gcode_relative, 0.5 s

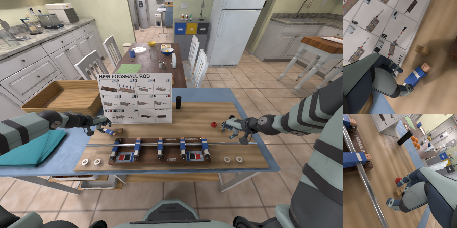R 440 -284 933, -1 0 -100, 92 38 -1, 22, tips 12 15 104, 12 63 105, 5 36 62, -8 34 55. L 529 365 870, 0 -1 -100, -91 42 0, 21, tips 12 -16 104, 12 -63 105, 5 -37 63, -9 -34 55. Base. Camera 133 -1 1412, 68 -2 -74, -2 -100 0

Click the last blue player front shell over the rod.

T1 G91 G1 X1.1 Y-2.6 Z0.2 A0.1 B0.1 C-1.5 S21.9
T2 G91 G1 X0.2 Y-0.4 Z0.9 A0.0 B0.0 C0.0 S21.4
